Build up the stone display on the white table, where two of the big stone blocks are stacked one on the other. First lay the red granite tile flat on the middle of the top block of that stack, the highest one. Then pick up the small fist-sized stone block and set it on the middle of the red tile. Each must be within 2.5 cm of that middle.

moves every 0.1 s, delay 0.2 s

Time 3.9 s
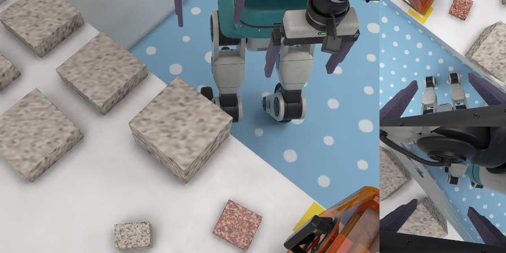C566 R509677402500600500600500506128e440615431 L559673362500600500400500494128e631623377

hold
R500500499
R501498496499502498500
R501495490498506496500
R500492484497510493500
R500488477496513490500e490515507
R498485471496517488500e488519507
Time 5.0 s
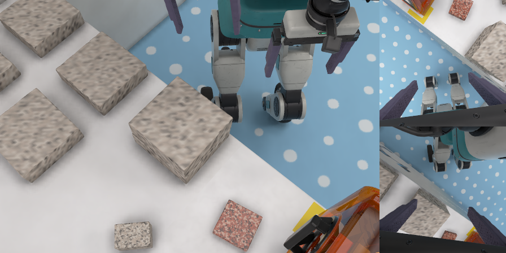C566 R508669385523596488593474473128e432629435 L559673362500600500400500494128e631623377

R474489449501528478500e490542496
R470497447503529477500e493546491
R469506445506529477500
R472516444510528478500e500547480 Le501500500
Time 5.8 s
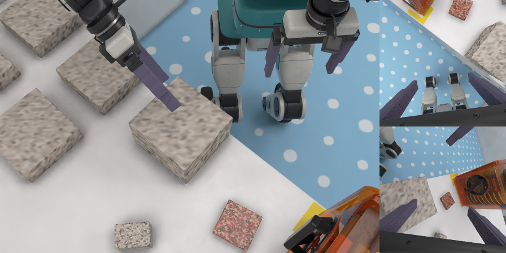C566 R486672340559572464511448415128e430668422 L559673362500600500400500494128e631623377

R519553450520517491500
R529554455519515495500
R535552460518513498500e530515459
R539548465517511502500e532508460
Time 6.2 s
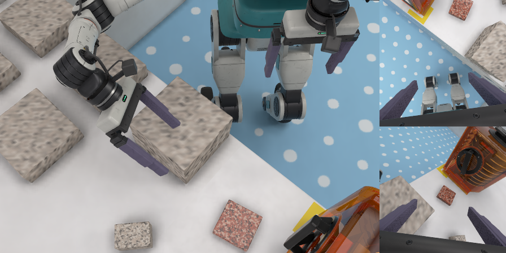C566 R490694317563571469479477405128e441681402 L559673362500600500400500494128e631623377

R540543470515509505500e534503462
R539537475512508508500e534498465
R535530479509508510500e532495470
R530524482507507511500e530493475
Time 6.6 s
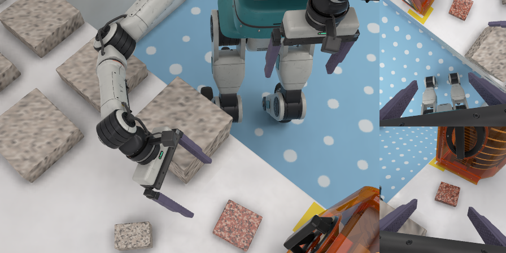C566 R507715302557579479465500406128e456683385 L559673362500600500400500494128e631623377

R524519484505506511500e528491478
R519514486503505510500e525491482
R514510489501504509500e520491486
R510507491500503508500
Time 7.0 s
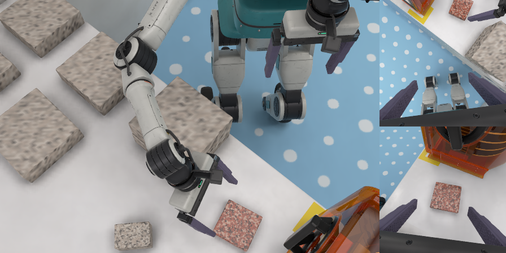C566 R519725294542589484456504410128e469679374 L559673362500600500400500494128e631623377

R507504494500502506500
R504502496500502503500
hold
hold
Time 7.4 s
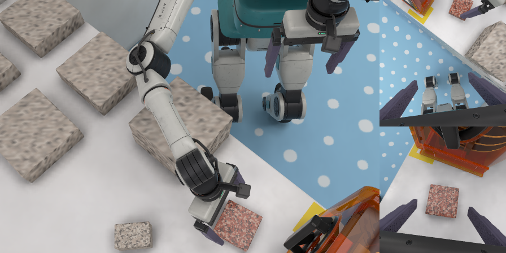C566 R523727291532593483452501412128e474677371 L559673362500600500400500494128e631623377

R504512499
R507525498
R509532497
R509531495
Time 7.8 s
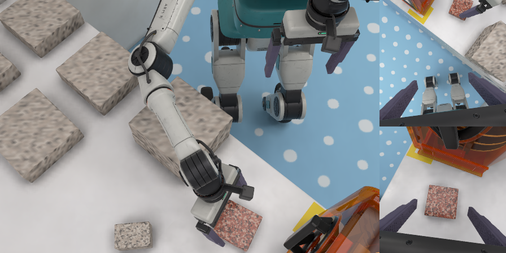C566 R525731290531593483452500412128e476679371 L559673362500600500400500494128e631623377

R507526496
R505519498
R503509499
hold
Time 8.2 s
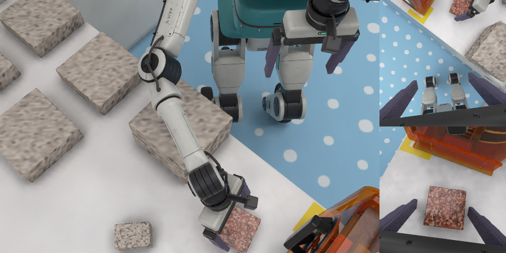C566 R528743288531593483452500412128e481682370 L559673362500600500400500494128e631623377

R502502502501499500460
R502502503501499500460
R502502503501500500460
hold
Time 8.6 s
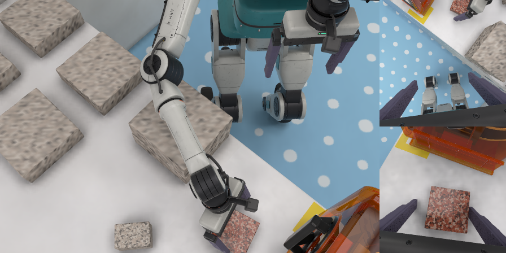C566 R528745287531593482452499412128e481683370 L559673362500600500400500494128e631623377

hold
R503502505502499499460
R503502505502499499490
R503502505502499499490
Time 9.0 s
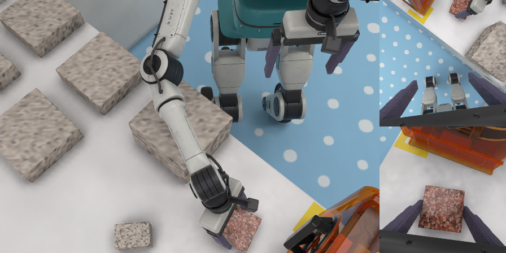C566 R528745287530593481451498413100e481683370 L559673362500600500400500494128e631623377

R502502503502499499490
R500502502502500499500
hold
hold
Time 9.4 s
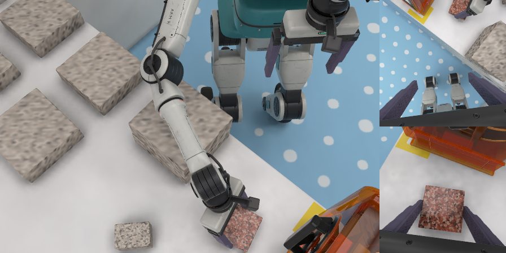C566 R528745288530593481452498412100e481683370 L559673362500600500400500494128e631623377

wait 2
R500489502
R499475503
R497457503
R494447509499499500500
R488447515
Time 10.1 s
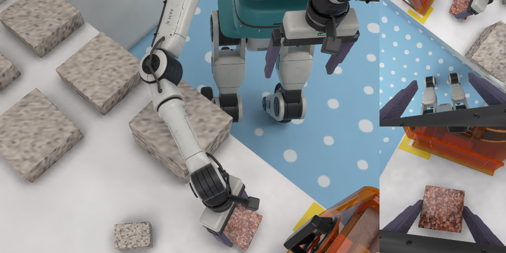C566 R528739289531594483452500412100e478679370 L559673362500600500400500494128e631623377

R483452521500499500500
R477459529500499499500
R472467535500499499500
R470476540500499500500
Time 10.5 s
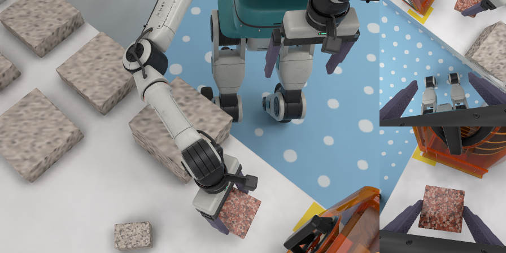C566 R522717296531594483453499412100e466673374 L559673362500600500400500494128e631623377

R470482543500499500500
R471488546
R471491548500498500500
R473494549
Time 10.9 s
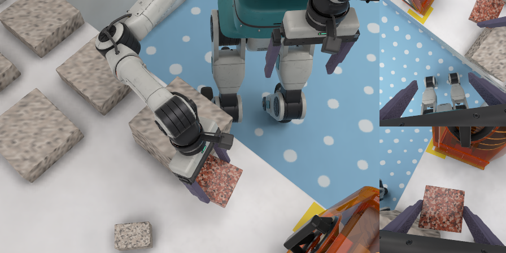C566 R509708314531593482454498411100e449672388 L559673362500600500400500494128e631623377

R474497549
R476499549
R477500548501499500500
R481501541
